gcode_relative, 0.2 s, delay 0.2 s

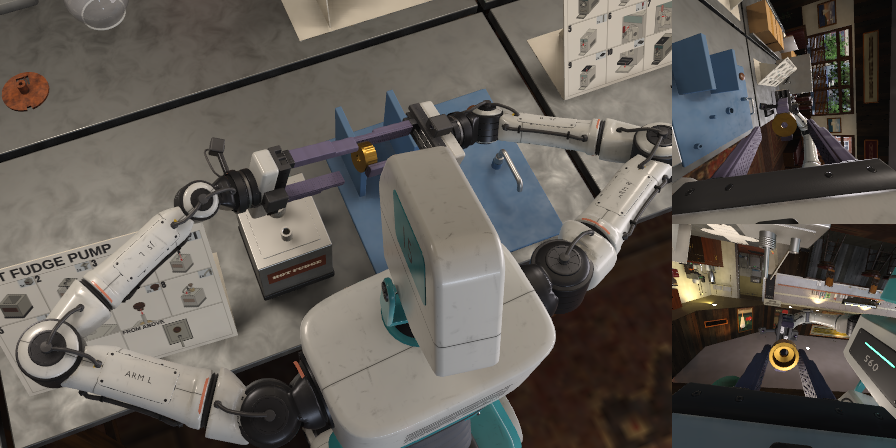R 385 -77 357, -1 97 26, -100 -1 0, 49. L 384 -33 367, 1 -97 -26, 1 -26 97, 85. Base. Camera -189 240 1460, 39 -18 -90, -42 -91 -1

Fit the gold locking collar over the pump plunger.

T1 G91 G1 X0.0 Y0.0 Z0.0 A0.0 B0.0 C0.0 S39.2
T2 G91 G1 X0.1 Y-11.8 Z-3.9
